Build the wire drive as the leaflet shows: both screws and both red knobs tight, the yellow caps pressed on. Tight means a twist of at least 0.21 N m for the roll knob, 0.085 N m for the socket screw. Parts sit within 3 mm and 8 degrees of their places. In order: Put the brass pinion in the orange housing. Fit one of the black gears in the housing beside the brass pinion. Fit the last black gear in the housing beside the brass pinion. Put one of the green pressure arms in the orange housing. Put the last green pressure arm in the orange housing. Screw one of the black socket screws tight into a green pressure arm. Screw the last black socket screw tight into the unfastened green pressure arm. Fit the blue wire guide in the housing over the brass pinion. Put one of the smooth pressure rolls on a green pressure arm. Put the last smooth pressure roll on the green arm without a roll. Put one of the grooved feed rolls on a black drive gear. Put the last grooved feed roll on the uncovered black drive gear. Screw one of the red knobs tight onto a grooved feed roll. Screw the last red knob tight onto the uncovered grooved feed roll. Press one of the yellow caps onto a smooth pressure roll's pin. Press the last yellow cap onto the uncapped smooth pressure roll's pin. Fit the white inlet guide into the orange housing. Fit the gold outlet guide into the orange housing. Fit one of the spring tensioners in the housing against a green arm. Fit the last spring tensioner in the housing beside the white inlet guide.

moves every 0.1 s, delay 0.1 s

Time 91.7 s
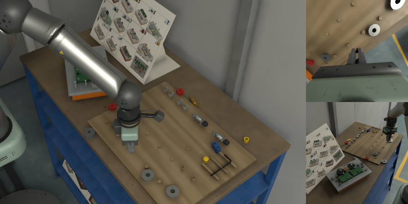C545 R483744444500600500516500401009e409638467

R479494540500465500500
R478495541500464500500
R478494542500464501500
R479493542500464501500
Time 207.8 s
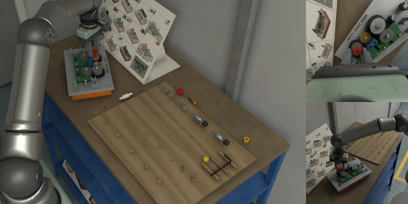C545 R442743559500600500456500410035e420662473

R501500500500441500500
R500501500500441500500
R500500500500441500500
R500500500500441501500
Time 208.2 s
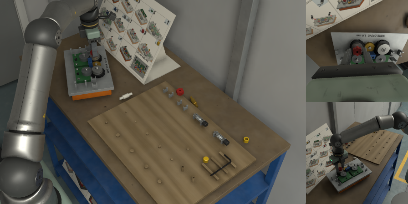C545 R442742559500600500553500415035e427662472

R500500500500441501500
R500501500500441500500
R500500500500441500500
R500500500500441500500
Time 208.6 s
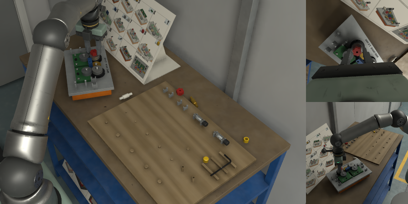C545 R442743559500600500599500489035e432662471

R500500500500441500500
R500500500500441500500
R500500500500441500500
R500500500500441500500
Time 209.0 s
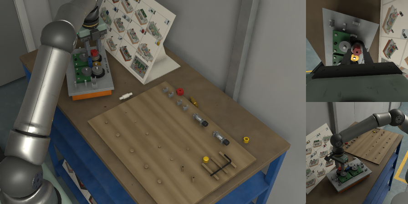C545 R442742559500600500571500571035e438663471

R499500500500441500500
R500500500500441500500
R500500500500441500500
R500500500500441500500
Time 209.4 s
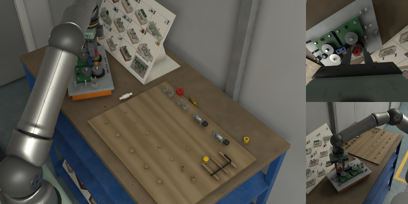C545 R442742559500600500488500599035e443665470

R500500500500441500500
R500501500499441500500
R500500500500445500481
R500500500500466501500
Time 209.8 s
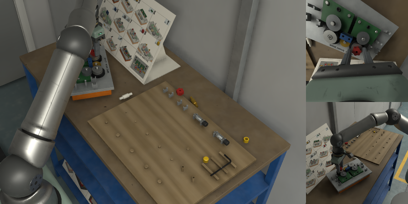C545 R442742559501600500415501553035e448668470

R500500500500488501500
R499500500
R499500500500505500500
R499500500500526500500
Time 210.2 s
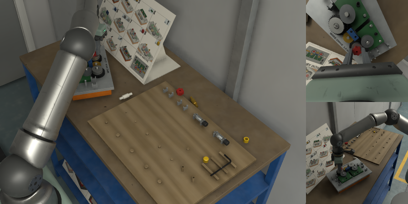C545 R442742559500600500406500535027e448668470

R499500500500547500500
R499500500500557500500
R499500500500560500500
R499500500500560500500
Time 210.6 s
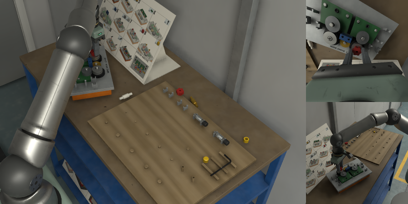C545 R442742559500600500452500588027e444666470

R499500500500559499500
R499500501500559499500
R499500501500559499500
R499500501500559500500
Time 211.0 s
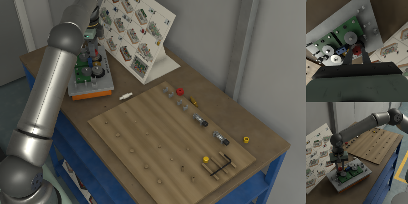C545 R442742558500600500528500596027e440664470

R499500501500559500500
R499500501500559500500
R499500501500559499500
R499500501500559499500
